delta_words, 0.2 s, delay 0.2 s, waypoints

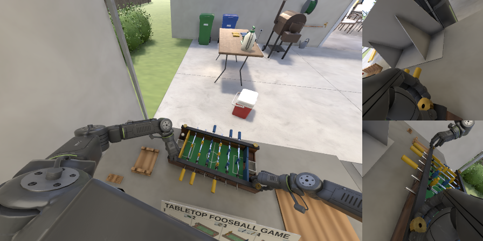R 371 645 152, 0 100 0, -84 0 54, 18, tips 14 22 104, 21 52 105, 5 53 105, -9 34 48, -18 34 43. L -53 646 299, 0 100 0, -46 0 89, 16, tips 15 -23 105, 20 -51 105, 5 -54 105, -8 -34 48, -18 -34 43. Base. Camera 746, 0 75 66, 100 0 0

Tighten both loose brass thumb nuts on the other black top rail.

R right 1 away 1 cw 6 close 15t499514496i498491497m500494497r500500500l500501500 L right 2 up 1 away 1 cw 9 close 15t495485495i499504498m500504498r500499499l500500500 B500500500
